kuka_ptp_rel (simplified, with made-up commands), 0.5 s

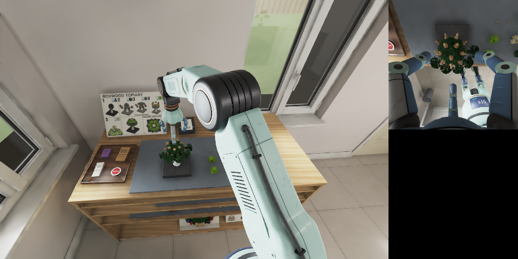R joints -8 39 72 0 65 143, 603 82 1054, 0 0 -100, -71 -70 0, 94, tips 0 -55 146, 47 27 147, -48 27 147. Torso joints 322. Base. Head -20 42. Camera 48 182 1580, 70 -25 -67, -34 -94 0

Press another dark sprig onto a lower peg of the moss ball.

PTP_REL {A1 5.69, A2 -4.38, A3 7.83, A4 -2.52, A5 -2.78, A6 -9.25}
GRIP(89.9)
SET_thumb({thumb_x 0.0, thumb_y 2.5, thumb_z 0.0})
SET_index({index_x -4.0, index_y -2.4, index_z -0.1})
SET_middle({middle_x 4.3, middle_y -2.3, middle_z 0.1})
SET_base({forward 0.4, left 0.0, turn_left -0.01})
